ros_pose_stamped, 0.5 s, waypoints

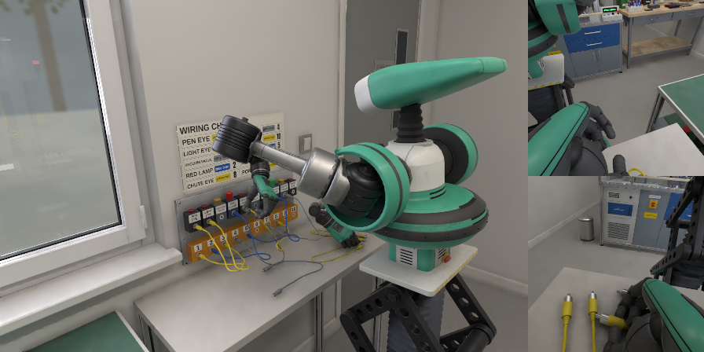R 375 -277 -4, -5 -53 -85, -100 9 0, 2, tips 18 34 106, 18 58 107, 6 43 70, -10 40 62, -21 40 56. L 373 251 279, 7 53 -84, 100 1 9, 13, tips 18 -27 106, 17 -67 107, 7 -43 74, -10 -40 66, -21 -39 59. Base. Camera -371 810 666, 74 -61 -27, -65 -76 -5
right_pose: {position: {x: 0.3746, y: -0.2770, z: -0.0036}, orientation: {x: 0.648, y: -0.711, z: 0.183, w: 0.204}}
right_gripper: {position: 0.0022}
right_thumb: {thumb_x: 0.0179, thumb_y: 0.0335, thumb_z: 0.1057}
right_index: {index_x: 0.0184, index_y: 0.0581, index_z: 0.1072}
right_middle: {middle_x: 0.0065, middle_y: 0.0433, middle_z: 0.0702}
right_ring: {ring_x: -0.0100, ring_y: 0.0400, ring_z: 0.0624}
right_little: {little_x: -0.0211, little_y: 0.0395, little_z: 0.0562}
left_pose: {position: {x: 0.3729, y: 0.2508, z: 0.2788}, orientation: {x: -0.667, y: -0.690, z: -0.225, w: 0.167}}
left_gripper: {position: 0.0129}
left_thumb: {thumb_x: 0.0175, thumb_y: -0.0271, thumb_z: 0.1061}
left_index: {index_x: 0.0173, index_y: -0.0665, index_z: 0.1072}
left_middle: {middle_x: 0.0066, middle_y: -0.0434, middle_z: 0.0737}
left_ring: {ring_x: -0.0096, ring_y: -0.0402, ring_z: 0.0658}
left_little: {little_x: -0.0210, little_y: -0.0388, little_z: 0.0594}
base: {forward: 0.0000, left: 0.0000, turn_left: 0.000}

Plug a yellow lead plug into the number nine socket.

right_pose: {position: {x: 0.3746, y: -0.2768, z: -0.0036}, orientation: {x: 0.647, y: -0.711, z: 0.188, w: 0.203}}
right_gripper: {position: 0.0000}
right_thumb: {thumb_x: 0.0180, thumb_y: 0.0359, thumb_z: 0.1051}
right_index: {index_x: 0.0189, index_y: 0.0544, index_z: 0.1054}
right_middle: {middle_x: 0.0065, middle_y: 0.0433, middle_z: 0.0672}
right_ring: {ring_x: -0.0100, ring_y: 0.0405, ring_z: 0.0597}
right_little: {little_x: -0.0212, little_y: 0.0406, little_z: 0.0539}
left_pose: {position: {x: 0.3730, y: 0.2509, z: 0.2788}, orientation: {x: -0.667, y: -0.690, z: -0.225, w: 0.167}}
left_gripper: {position: 0.0128}
left_thumb: {thumb_x: 0.0175, thumb_y: -0.0269, thumb_z: 0.1061}
left_index: {index_x: 0.0172, index_y: -0.0662, index_z: 0.1079}
left_middle: {middle_x: 0.0066, middle_y: -0.0439, middle_z: 0.0732}
left_ring: {ring_x: -0.0096, ring_y: -0.0402, ring_z: 0.0659}
left_little: {little_x: -0.0215, little_y: -0.0395, little_z: 0.0586}
base: {forward: -0.0001, left: -0.0003, turn_left: 0.000}
